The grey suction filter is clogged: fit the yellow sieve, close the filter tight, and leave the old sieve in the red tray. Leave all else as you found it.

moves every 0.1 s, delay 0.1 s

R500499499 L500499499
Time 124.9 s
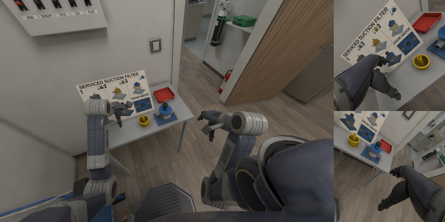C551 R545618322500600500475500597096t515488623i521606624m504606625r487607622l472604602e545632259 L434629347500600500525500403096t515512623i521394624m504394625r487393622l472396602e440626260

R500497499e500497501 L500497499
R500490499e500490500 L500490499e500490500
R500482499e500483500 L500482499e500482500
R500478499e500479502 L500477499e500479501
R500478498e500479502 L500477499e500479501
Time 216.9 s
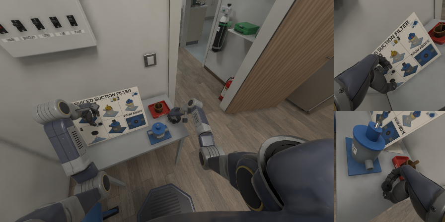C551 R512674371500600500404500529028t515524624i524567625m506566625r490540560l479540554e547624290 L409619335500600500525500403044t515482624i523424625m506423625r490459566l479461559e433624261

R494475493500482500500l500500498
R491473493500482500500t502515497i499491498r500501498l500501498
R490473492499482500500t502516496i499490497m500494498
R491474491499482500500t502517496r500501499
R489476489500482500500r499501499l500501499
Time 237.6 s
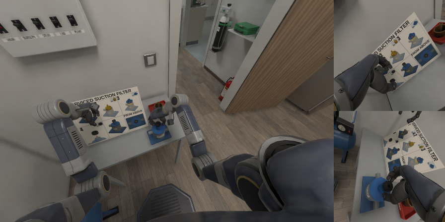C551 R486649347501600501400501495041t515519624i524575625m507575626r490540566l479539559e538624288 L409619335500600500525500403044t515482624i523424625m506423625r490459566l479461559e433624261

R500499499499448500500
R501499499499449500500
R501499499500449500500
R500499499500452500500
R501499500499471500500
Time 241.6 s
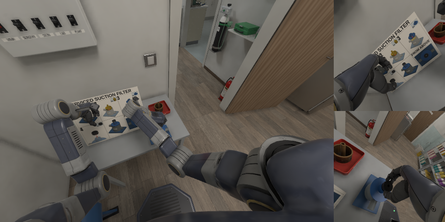C551 R486649347501600500594499535027t514525624i524568625m506567625r490543556l478542551e514618284 L409619335500600500525500403044t515482624i523424625m506423625r490459566l479461559e434624262

R501499500t503515496i499493498m500493497
Rt501505499i500498499m500498499
Rt500499500i500501500m500501500
R501499499500496501500t500498500i500502500m500502500
R501499499500478501500t500497500i500503500m500503500
R501500499500458500500t500496500i500504500m500504500
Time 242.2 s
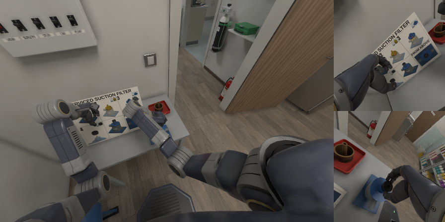C551 R486649348500600500587500549033t514522624i524571625m506570625r490543556l478542551e517620282 L409619335500600500525500403044t515482624i523424625m506423625r490459566l479461559e434624261

R501500498500450500500t501496500i500504500m500506500r500498504l500499504
R501500498500449500500r500499503l500499503
R501500499500449500500t501499500m500502500r500498506l501498506
R501500499500448500500r500499504l501500503
R501500499500448500500r500500504l500500503
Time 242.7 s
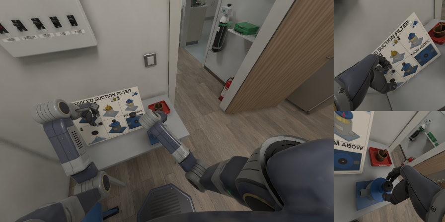C551 R486649347500600499507501600041t515519624i524574625m506575626r490541562l479540557e536630271 L409619335500600500524500403044t515482624i523424625m506423625r490459566l479461559e433624262

R501500499500449501500r500500502l500500502
R501500500500449501500r500500502
R501500500500449501500r500500502
R501500499500448501500r500500502l501500501
R501500500500448501500r500499501
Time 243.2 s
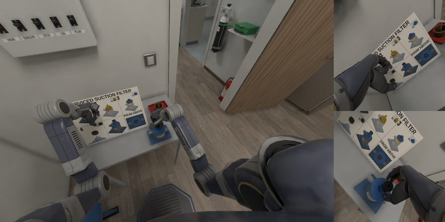C551 R486649347501600500420501561041t515518624i524574625m506575626r490541565l479540559e541630272 L409619335500600500525500403044t515482624i523424625m506423625r490459566l479461559e433624262

R501500500499449500500r500499501l500499501
R501499500499448500500
R501499499499448501500
R501500499499448501500
R501499499500448500500
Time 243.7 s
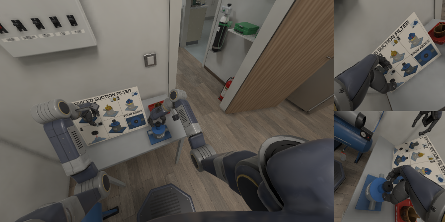C551 R486650347500600500410500457041t515518624i524574625m506575626r490540566l478539560e538621294 L409619335500600500525500403044t515482624i523424625m506423625r490459566l479461559e433624261

R502498499500449500500
R501499499500449500500
R501499499500452500500
R501498499499471500500
R501498499500491500500
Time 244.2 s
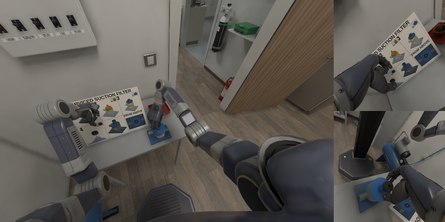C552 R486649347500600500463500407041t515518624i524574625m506575626r490540566l478539560e532606310 L409619335500600500525500403044t515482624i523424625m506423625r490459566l479461559e434624261

R501499499
hold
Rt500504500i500496500m500495500
R500500499t500505500i500495500
Rt500505500i500495500m500495500
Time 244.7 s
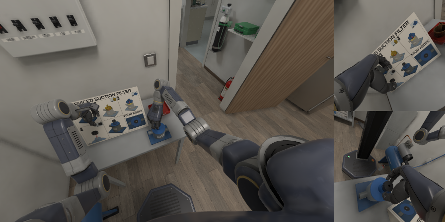C551 R486649347500600500464500407035t515521624i524571625m506572626r490540566l478539560e532606311 L409619335500600500525500403044t515482624i523424625m506423625r490459566l479461559e433624261

R500500498t500504500i500495500
R500500498t500504500i500495500m500500499
Rt500501500i499500500m500499500
R501500499500503500500t501508498i499497499m500495499r500500499l501501499
R500500498500522500500t502516496i499494498m500492498r500500497l501500497
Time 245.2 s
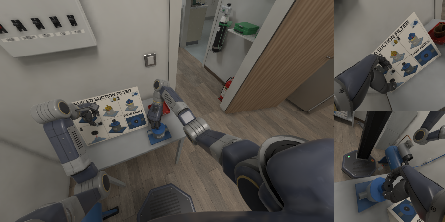C552 R486649347500600500458501409029t515524624i524568625m506569625r490540566l479539559e532607310 L409619335500600500525500403044t515482624i523424625m506423625r490459566l479461559e434624261

R500500498500542500500t502514496l501500497
R501499498500550500500t501516496i499494498r500500497l501500497e510531466
R500499498500551500500t501517495i499493498m500492497r500500497l501501497
R500500498500552500500t502519495i499492498m500491497r500500497
R500500499501552500500t503519495r500500497l500500498
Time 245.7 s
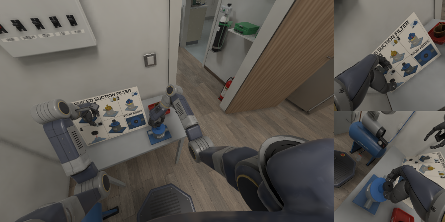C552 R486649347501600500404501473028t513525624i524567625m506569625r490540561l479540555e537622291 L409619335500600500524500403044t515482624i523424625m506423625r490459566l479461559e433624261

R500500499501551500500t504519495r500500497l500500498
R500500499500552500500l500500498
R500500499500552500500
R501500499501551500500i498492498r500501498l500501499
R500500499501551500500
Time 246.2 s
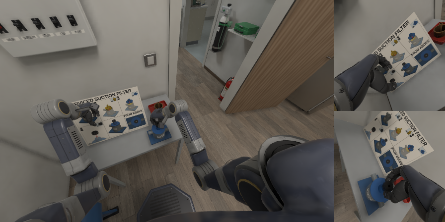C551 R486649347500600499432500573027t515526624i524568625m506569625r490540557l479540552e541630271 L409619335500600500524500403044t515482624i523424625m506423625r490459566l479461559e433624262

R500500499500552499500
R500499499500552499500t503518495r499501499l500501499
R500499499500551499500
R500499499500551499500
R500499499501552499500r500502499
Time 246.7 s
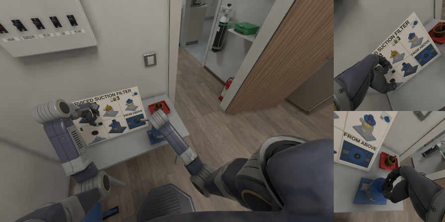C551 R486649347500600499514501599028t515526624i524568625m506569625r490541556l478542551e535629272 L409619335500600500525500403044t515482624i523424625m506423625r490459566l479461559e433624262

R500499499501552500500
R501500499500552500500
R501500499499552500500
R501500499499548500500
R500499499500529500500
